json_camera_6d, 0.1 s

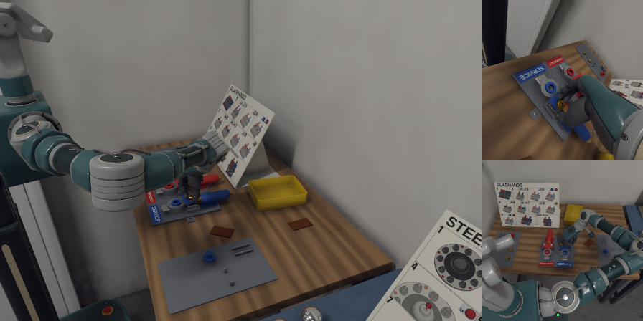R -154 112 1063, 2 89 45, -69 -32 66, 22, tips 15 28 124, 24 66 125, 6 65 125, -10 40 66, -22 40 59. Base. Camera 1530, -1 -89 -46
{"arm": {"position": [-0.154, 0.112, 1.063], "rotation": [-0.728, 0.326, -0.604, -0.685, -0.316, 0.656], "gripper": 0.022, "thumb": [0.015, 0.028, 0.124], "index": [0.024, 0.066, 0.125], "middle": [0.006, 0.065, 0.125], "ring": [-0.010, 0.040, 0.066], "little": [-0.022, 0.040, 0.059]}, "base": [0.000, 0.000, 0.000]}

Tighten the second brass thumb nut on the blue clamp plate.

{"arm": {"position": [-0.155, 0.111, 1.064], "rotation": [-0.296, 0.438, -0.849, -0.955, -0.124, 0.269], "gripper": 0.022, "thumb": [0.015, 0.028, 0.124], "index": [0.024, 0.066, 0.125], "middle": [0.006, 0.065, 0.125], "ring": [-0.010, 0.040, 0.066], "little": [-0.022, 0.040, 0.059]}, "base": [0.000, 0.000, 0.000]}
